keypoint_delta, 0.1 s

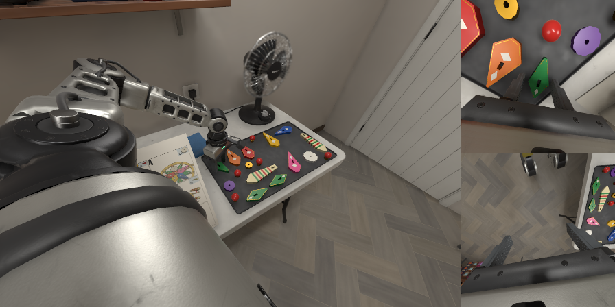R 338 132 56, 0 100 0, -66 0 75, 110. L -45 506 431, 0 100 0, -54 0 -84, 52. Base. Head 49 46. Camera 1270, 0 72 70, 100 0 0

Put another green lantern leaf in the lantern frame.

R500500500 L499500500 B500500500 E500500
